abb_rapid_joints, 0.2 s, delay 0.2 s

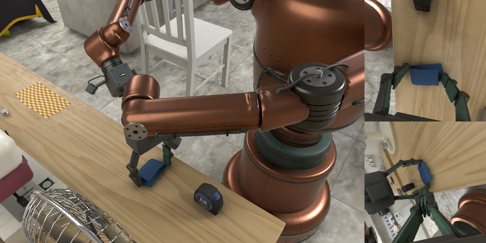R joints 20 84 -13 118 123 -52 38, 554 -286 834, 23 76 -61, -18 -58 -79, 0. L joints 100 1 -77 35 -89 85 -47, 617 -208 770, -1 0 -100, 98 -19 -1, 91. Torso joints 257. Camera 971 173 1466, -56 -43 -71, -61 80 -1
T_ROB_R: MoveAbsJ [20.0,84.2,-12.6,117.6,122.6,-51.8,38.0], vmax, fine, tool0;
T_ROB_R: g_MoveTo 0.0;
T_ROB_L: MoveAbsJ [100.2,0.7,-77.1,35.2,-89.1,84.9,-47.2], vmax, fine, tool0;
T_ROB_L: g_MoveTo 91.5;
Set_torso [257.1];

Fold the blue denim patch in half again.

T_ROB_R: MoveAbsJ [33.3,72.1,-19.7,101.6,120.2,-65.8,29.5], vmax, fine, tool0;
T_ROB_L: MoveAbsJ [99.8,1.1,-77.2,36.6,-89.0,85.1,-46.1], vmax, fine, tool0;
T_ROB_L: g_MoveTo 95.6;
